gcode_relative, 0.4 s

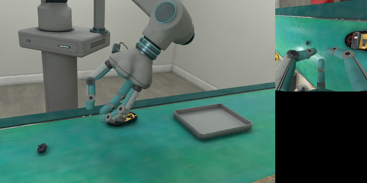R 541 496 84, 32 -47 -82, -31 77 -56, 33, tips 0 -26 179, 23 13 179, -23 13 179. Camera 1062 753 388, -88 -28 -39, -33 94 8

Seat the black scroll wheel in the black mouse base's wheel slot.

G91 G1 X22.6 Y-20.5 Z-8.9 A-6.8 B-2.8 C4.9 S32.6
